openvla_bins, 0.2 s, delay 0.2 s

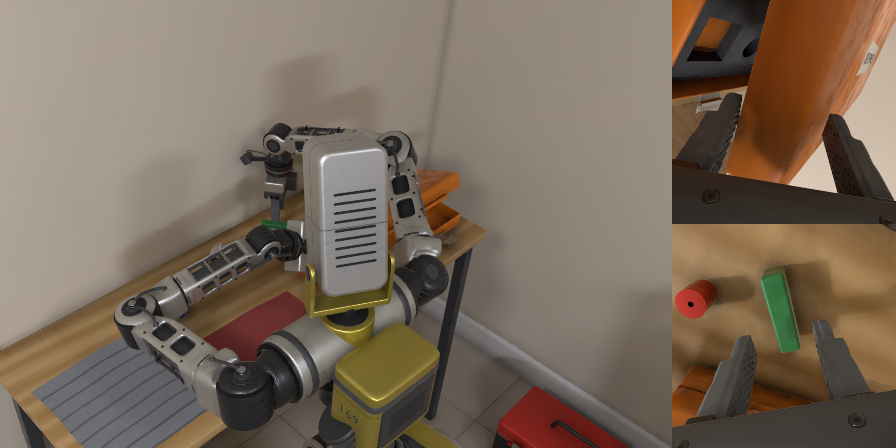R -146 -33 1879, -6 79 61, 14 -60 79, 43. L -14 55 1704, 65 6 75, 7 -100 3, 61. Base. Camera 1208, 6 -79 -61

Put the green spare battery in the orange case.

126 137 135 128 128 128 89 128 128 128 128 128 128 141 128 128 128
